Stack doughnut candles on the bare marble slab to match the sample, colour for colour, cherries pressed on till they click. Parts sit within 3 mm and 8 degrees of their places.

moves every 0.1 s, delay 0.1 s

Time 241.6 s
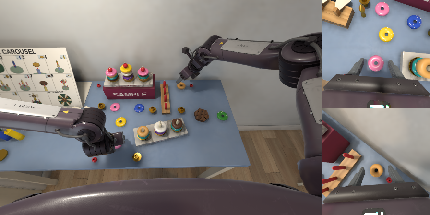C556 R529644397471591530572500570068e578548311 L447651309489591540597501525070e389552288 E498556

L500504499
L500504499
L500505499e499506498
L500505499e498509496
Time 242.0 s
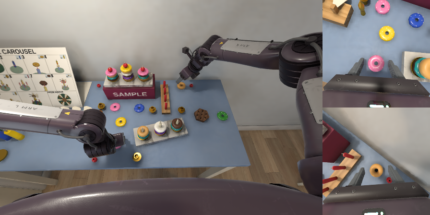C556 R529644397471591530572500570068e578548311 L447653309489591540597501525070e389553288 E498556

L501505499e497510496
L501504499e498507497
L500505499
L500504499
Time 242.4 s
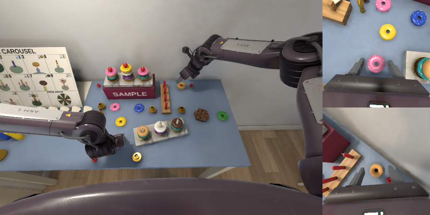C556 R530644397471591530572500570068e578548311 L447655309489591540597501525070e388556286 E498556

L500503499
L501502499
L501502499
L501501499
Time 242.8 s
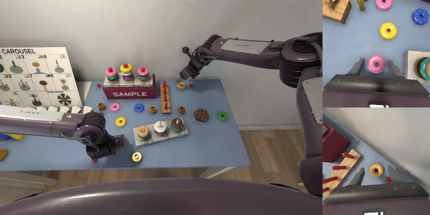C556 R530644397471591530572500570068e578548311 L447657309489591540597501525070e387557286 E498556

L500501499
hold
L500499499
hold
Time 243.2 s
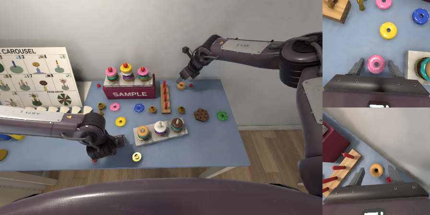C556 R529644397471591530572500570068e578548311 L447658309489591541597500525070e387557286 E498556

L501499499
hold
hold
hold
L500500499500500500497
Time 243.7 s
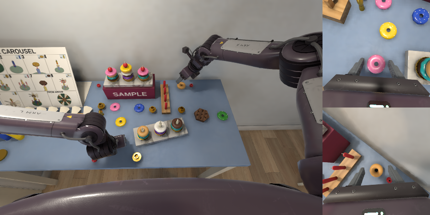C556 R529644397471591530572500570068e578548311 L447658309489591540597500525070e388557286 E498556

hold
hold
hold
L500499499500500500497
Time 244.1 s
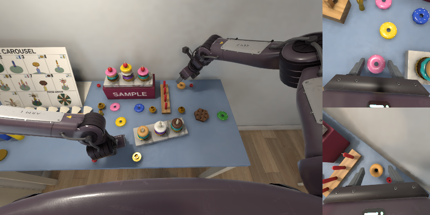C556 R530644397471591530572500570068e578548311 L447658309489591540597500525067e387557286 E498556

hold
L501499499501500500497
hold
L500500499500500500497
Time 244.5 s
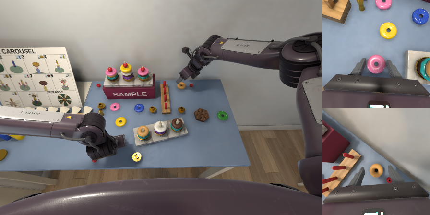C556 R530644397471591530572500570068e578548311 L447658309490591541597500525061e387557286 E498556

L500500499
L500499499500499500497
hold
L501499499500500501497
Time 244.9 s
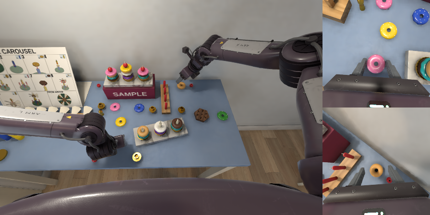C556 R529644397471591530572500570068e578548311 L447658309489591541597500525056e387557286 E498556

hold
hold
L500500499
hold
hold
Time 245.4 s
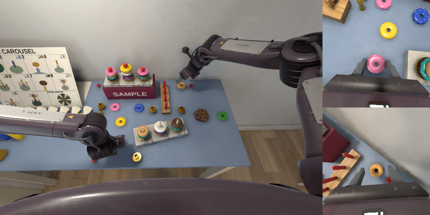C556 R529644397471591530572500570068e578548311 L447658309489591541597501525056e388558287 E498556

hold
L500497499
L500494499
L500488500
L500483500
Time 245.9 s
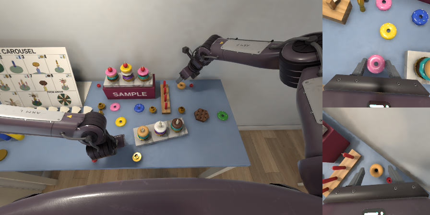C556 R530644397471591530572500570068e578548311 L447656309489591540597501525056e388557287 E498556

L501477500
L502472499500500500500
L507467501e507478509
L512464502e518467517
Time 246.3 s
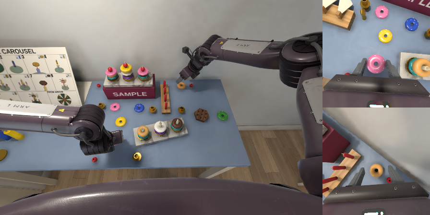C556 R530644397471591530572500570068e578548311 L447645309489591540597500525056e387553286 E498556

L521465504e531457525
L527469506e542452525
L534472509e550449522
L537477509500500500500e551454516
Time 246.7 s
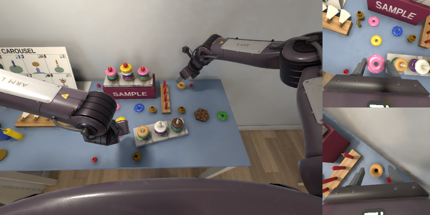C556 R530643397471591530572500570068e578547311 L457630312489591541597500525056e400534295 E498556

L538480510e549461509
L538483511e544471505
L540486511e539485505
L543489511e540489504
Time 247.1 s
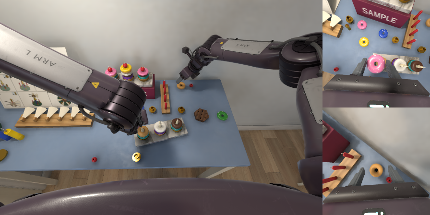C556 R529644397471591530572500570068e577548311 L474623317489591541597501525056e422518300 E498556

L543494510e543490502
L543496509e541496502
L544497509501501499500e537503503
L544498510
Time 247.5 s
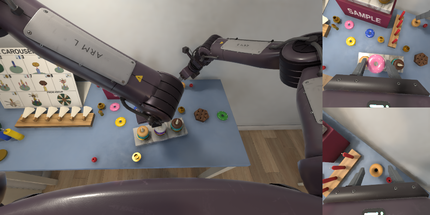C556 R529644397471591530572500570068e577548311 L493620321489591541597500525056e440513301 E498556

L540502510
L536507509
L528513507
L521516504
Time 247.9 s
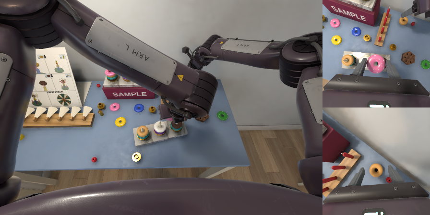C556 R529644397470591530572500570068e577548311 L510622326490591541597500524056e455517302 E498556

L515516501e515519504
L511514500
L506509500
L503505500
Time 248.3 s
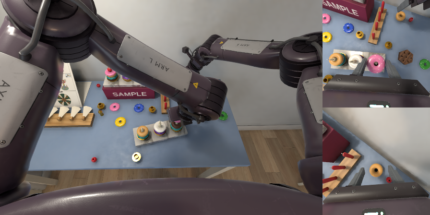C556 R529644397471591530572500570068e577548311 L517629327490591541597500524056e463524303 E498556

hold
hold
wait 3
L498500499
hold
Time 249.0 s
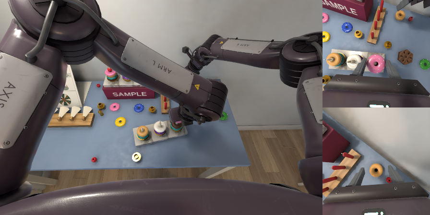C556 R529644397470591530572500570068e577548311 L517630327490590541597500524056e464525303 E498556

L498499499
hold
hold
L499502498
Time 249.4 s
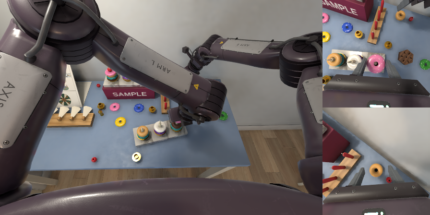C556 R529644397470591530572500570068e577548311 L517630327490591541597500524056e464525303 E498556

L499505497
L499508497
L499510498
L499513498
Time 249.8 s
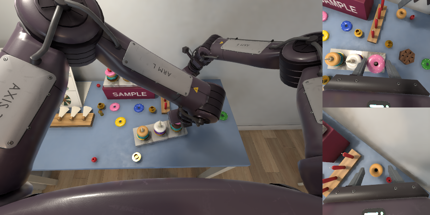C556 R529644397470591530572500570068e577548311 L517633327490591541597500524056e465527304 E498556

L499514498
L499512498
L499508499e500511503
L499504499e498509503
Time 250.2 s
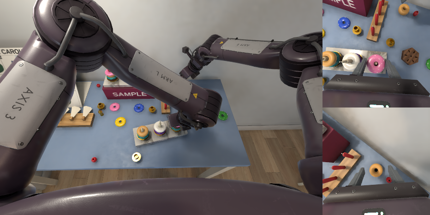C556 R529644397470591530572500570068e577548311 L517639326490590541597500524056e466530304 E498556

hold
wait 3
L498500500
hold
L499501499
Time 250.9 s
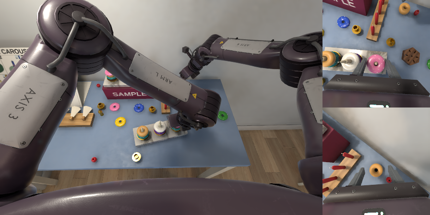C556 R529644397470591530572500570068e577548311 L517639327490590541597500524056e466532305 E498556

hold
L499501499
hold
L499501499
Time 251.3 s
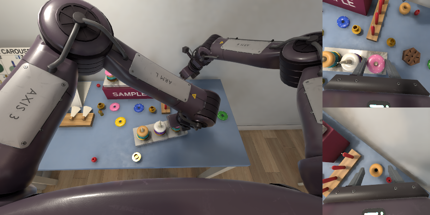C556 R529644397470591530572500570068e577548311 L517640327490590541597500524056e466533305 E498556

L500501499
L500501499e499507502
L499501499e496510504
L498501499e496510504
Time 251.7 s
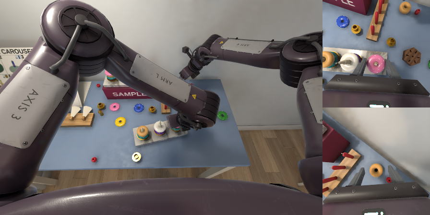C556 R529644397470591530572500570068e577548311 L517641327490591541597500524056e466534305 E498556

L499501499e498508502
L499501499
hold
hold
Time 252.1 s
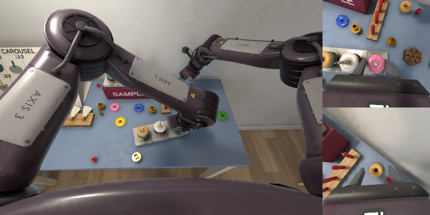C556 R529644396471591530572500570068e577548311 L517642327490591541597500524056e464537306 E498556

hold
L499500499
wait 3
L499499499500500500508
hold
hold
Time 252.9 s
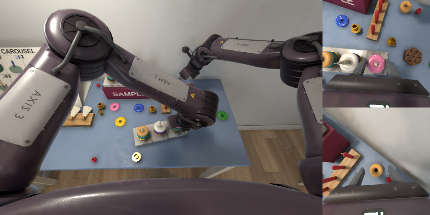C556 R529643397470591530572500570068e577548311 L517642327490591541597500524056e464537306 E498556

hold
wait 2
L499498498
L499495498
L499491499
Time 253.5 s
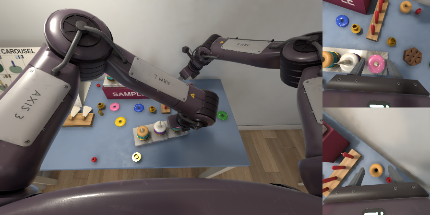C556 R529643397470591530572500570068e577548311 L517641327490591541597500524064e464537306 E498556

L498486499
L498479499
L499474498
L496469499e493478496
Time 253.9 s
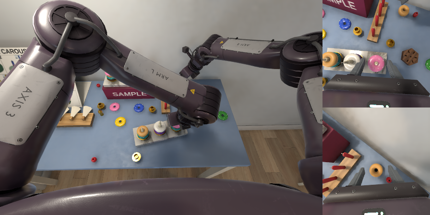C556 R529643397470591530572500570068e577548311 L517635327490591541597500524064e462533306 E498556

L490465501e489468493
L479468506e480469493
L467479510e472472493
L458491513500499500500e467480496
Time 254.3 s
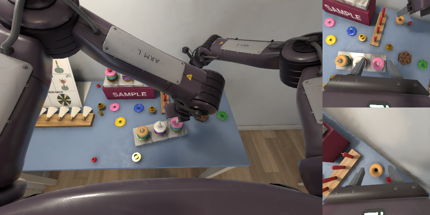C556 R529644397470591530572500570068e577548311 L512622328490590542597500524064e456521304 E498556

L455498514500497500500e465491499
L454501514500494500500e466499500
L455502513500492500500e468501500
L455502512500490500506e470502499
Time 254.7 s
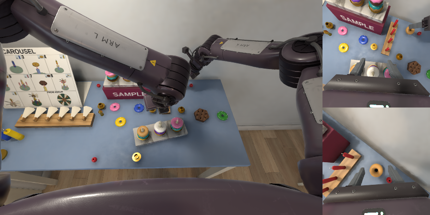C556 R529644397471591530572500570068e577548311 L494620335488590541596500529064e442515302 E498556

L454503512500489500500e471503498
L453503513500488501500e472504497
L453503513500487501500e474504496
L453505513500487500500e475506496
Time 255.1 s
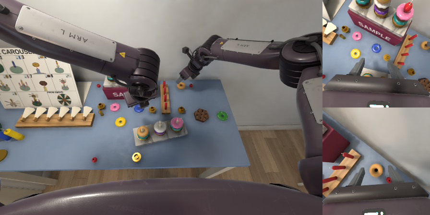C556 R529644397471591530572500570068e577548311 L474622341481590538590500544070e428516301 E498556

L454507515500487500500e475509497
L457512515500488500500e474520500
L461518516500489500500e479525503
L466523516500491500500e485528505
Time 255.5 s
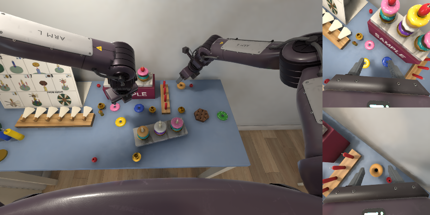C556 R529644397471591530572500570068e578548311 L454626348475591534580500561070e416520300 E498556

L472527516500492501500e490530506
L477527513500494501500e492530505
L482524511e491528503
L486520508
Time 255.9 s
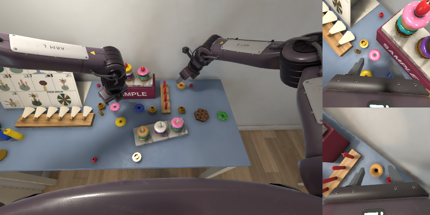C556 R529644396471591530572500570068e578548311 L441637355470591529572501570070e411532301 E498556

L488516506
L491511504e495515500
L494507502e494515499
L497503501e498510500
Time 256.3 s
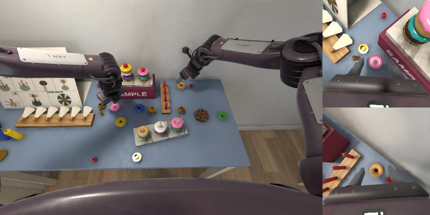C556 R529644396471591530572500570068e578548311 L436645358470591530571501570070e407540301 E498556

hold
L501499499
hold
hold
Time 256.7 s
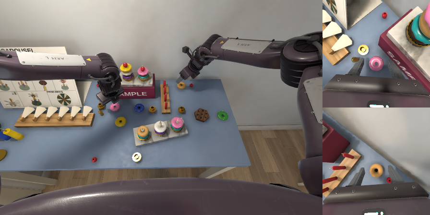C556 R529643396471591530572500570068e578547311 L435645359470591530571501570070e406541301 E498556

hold
hold
L501499499
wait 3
L500500498
L500502498
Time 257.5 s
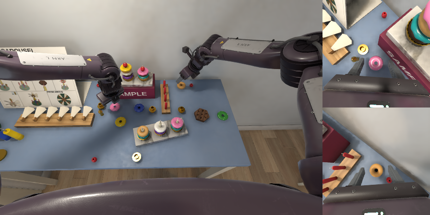C556 R529643396471591530572500570068e578548311 L435645359470591530571501570070e406541301 E498556

L500503499
L500504499501500499500
L500505499
L499505499
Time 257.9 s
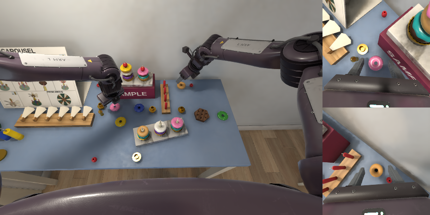C556 R529643396471591530572500570068e578547311 L435647359470591530571500570070e406542301 E498556

L500505499
L501506499
L501505499
L500505499
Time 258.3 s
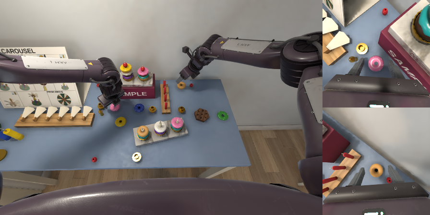C556 R529643396471591530572500570068e578547311 L435650359471591530571500570070e407544301 E498556

L500505499
L500505499
L500504499
L500504499
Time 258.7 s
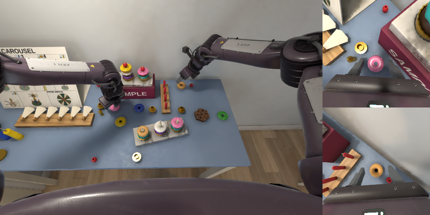C556 R529643396471591530572500570068e578547311 L435652359471591530571500570070e407545302 E498556

L500504499
L500505499
L499505499e500509500
L499505499e499511500
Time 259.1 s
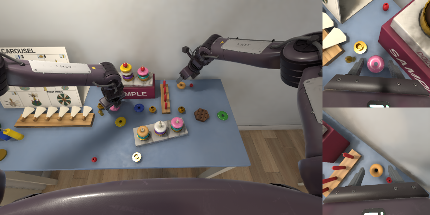C556 R529643396471591530572500570068e578547311 L435655359471591530571500570070e408547302 E498556

L500504499e500510500
L500503499e502506501
L500502499
L501502499
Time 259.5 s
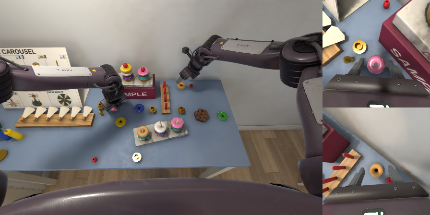C556 R529644396471591530572500570068e578548311 L435657359471591530571500570070e407551302 E498556

hold
L500499499
hold
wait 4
L500499499500500500497
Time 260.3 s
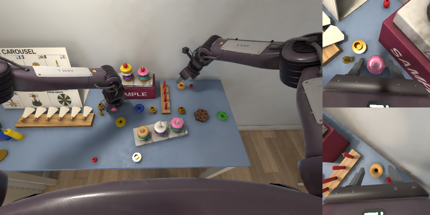C556 R529644396471591530572500570068e578548311 L435658359471591530571500570070e407551302 E498556

hold
hold
L501499499501500500497
hold
L500499498500500500497
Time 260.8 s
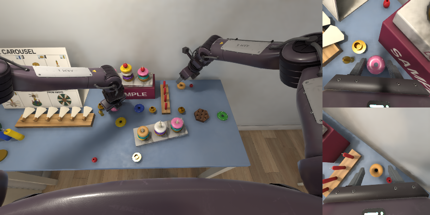C556 R529644396471591530572500570068e578548311 L435658359471591531571499570064e407551302 E498556

hold
L500499499500500500497
hold
L500499499500500500497
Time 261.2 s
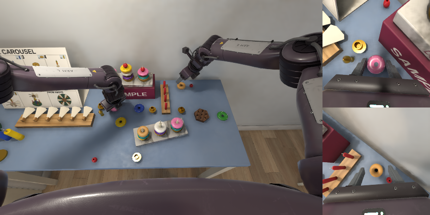C556 R529644396471591530572500570068e578548311 L435658359471591531571499570058e407551302 E498556

hold
L500499499500500500497
hold
L500500499500500500497
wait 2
L500497499
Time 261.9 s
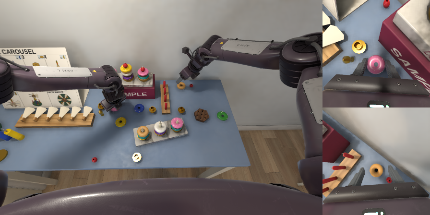C556 R529644396471591530572500570068e578548311 L435658359471591531571499570054e407551302 E498556

L500495499
L500491499
L501488497
L502484496
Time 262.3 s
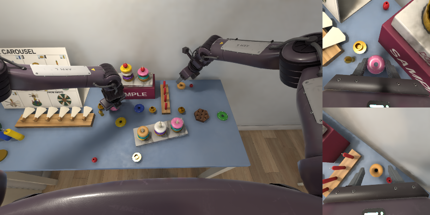C556 R529644396471591530572500570068e578548311 L435655359471591531571499570054e406550301 E498556

L502480495
L504476493
L508474490500501500500
L513473485500504501500
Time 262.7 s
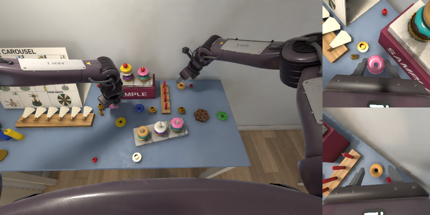C556 R529644396471591530572500570068e578548311 L437646357471591531572499570054e404546300 E498556

L518473481500507501500
L524477475500510500500
L528482471500513500500e503488500
L531485471500515500500e509482502
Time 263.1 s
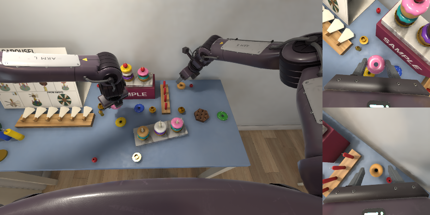C556 R529644396471591530572500570068e578548311 L446636348475590535580499560054e403540298 E498556

L532486471499516501500e514479504
L533487471499516501500e514485504
L533488471500516500500e513489504
L531489471500514500500e518483504
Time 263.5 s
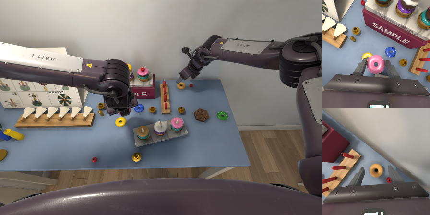C556 R529644397471591530572500570068e577548311 L460630335483590539592500539054e407532300 E498556

L528491473499511500500e522482505
L524496476499507500500e524487507
L522500479500504500500e528487507
L518505482e527493506
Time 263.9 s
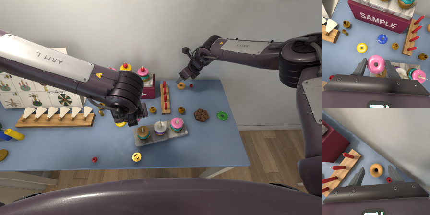C556 R529644397471591530572500570068e577548311 L471628324489590541597500525054e417526302 E498556

L515506485e521501506
L511506488e515505506
L508506490e511505505
L505504494e507504504
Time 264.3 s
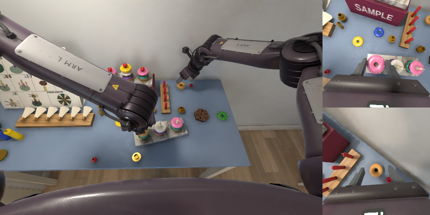C556 R529644397471591530572500570068e577548311 L477630319489590541597501524054e427524304 E498556

L503502496
hold
hold
L500500499
